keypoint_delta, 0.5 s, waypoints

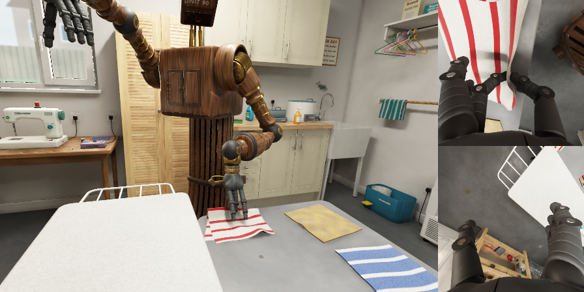R -404 -114 628, 0 100 0, 88 0 -47, 126, tips 0 -75 145, 23 74 147, 0 74 147, -23 74 147. L 69 453 789, 6 98 -21, -24 21 95, 0, tips 0 7 141, 23 -78 145, 0 -8 146, -23 -78 145. Camera 1220, 1 24 97, 100 -3 0

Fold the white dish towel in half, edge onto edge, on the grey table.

R501500500499500499500500500 L495502524499500493500499493t500476485i500500500m500541468r500500500
